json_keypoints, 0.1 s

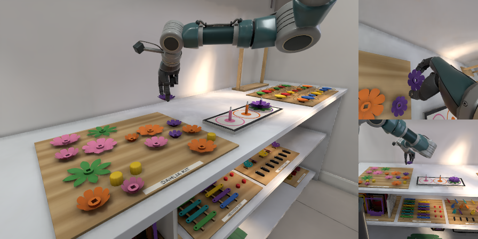R 539 -376 104, -1 -1 -100, 75 -66 0, 61, tips 15 8 124, 24 82 125, 6 85 126, -10 41 61, -21 40 56. Base. Camera 100 158 261, 54 -77 -35, -82 -57 -2
{"arm": {"points": [540.1, -374.7, 224.5, 508.2, -349.0, 104.6, 569.1, -402.6, 104.4], "thumb": [15.3, 7.8, 124.3], "index": [24.2, 82.5, 125.3], "middle": [6.0, 85.2, 125.5], "ring": [-9.8, 41.1, 61.2], "little": [-21.2, 40.3, 55.5]}, "base": [0.0, 0.0, 0.000]}

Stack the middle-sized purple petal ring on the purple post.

{"arm": {"points": [510.8, -410.2, 224.6, 484.3, -389.6, 104.7, 534.2, -432.8, 104.5], "thumb": [16.3, 12.8, 124.3], "index": [23.9, 80.9, 125.2], "middle": [6.1, 82.5, 125.4], "ring": [-10.2, 41.3, 61.6], "little": [-21.2, 40.3, 54.5]}, "base": [-0.1, 0.0, -0.001]}
